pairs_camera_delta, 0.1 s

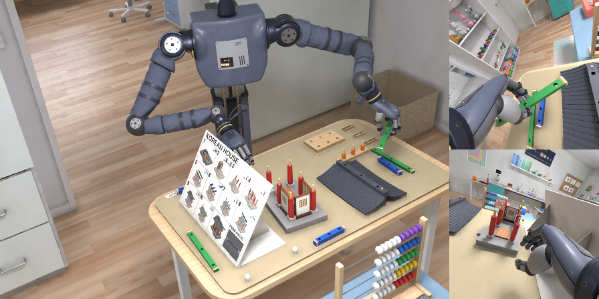R 93 43 2014, 48 84 26, 15 21 -97, 31, tips 15 24 124, 21 70 125, 4 70 125, -12 71 122, -27 73 109. L 603 -61 1987, 9 83 55, -89 -17 41, 13, tips 15 -31 124, 23 -59 125, 6 -59 125, -10 -42 56, -22 -42 51. Base. Camera 1263, -9 -83 -55

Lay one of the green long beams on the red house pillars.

R: position x=+0 y=+0 z=+0 grip=+1 thumb thumb_x=+0 thumb_y=+0 thumb_z=+0 index index_x=+0 index_y=-1 index_z=+0 middle middle_x=+0 middle_y=+0 middle_z=+0 ring ring_x=+0 ring_y=+0 ring_z=+0 little little_x=+0 little_y=+0 little_z=+0 | L: position x=-26 y=-4 z=-6 rotation rx=+0.7 ry=+6.6 rz=+4.6 grip=-13 thumb thumb_x=+0 thumb_y=-12 thumb_z=-4 index index_x=-1 index_y=+6 index_z=-2 middle middle_x=+0 middle_y=+6 middle_z=-3 ring ring_x=+0 ring_y=+0 ring_z=+0 little little_x=+0 little_y=+0 little_z=+0 | base forward=+0 left=+0 turn_left=+0.0
